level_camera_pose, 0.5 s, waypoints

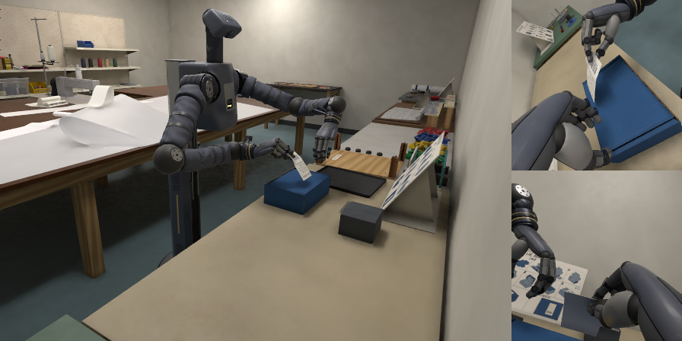R 145 367 1192, 87 48 -7, 42 -82 -38, 0, tips 16 43 124, 17 54 125, 7 45 63, -10 43 56, -22 42 51. L 276 388 1292, 1 100 0, 52 0 86, 39, tips 15 -20 124, 21 -74 125, 4 -74 125, -13 -75 122, -27 -77 109. Base. Camera 1347, 1 34 94, 100 -3 0
R536592548587548493542418462000t500500500i500500500m500500500r500500500l500500500 L569597573501600500552500586039t500500500i500500500m500500500r500500500l500500500 B500500500

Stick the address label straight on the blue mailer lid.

R536592551588547492540418459000t502504499i500497499m500500501r500499501l500499500 L569597573501600500552500586040m500499500
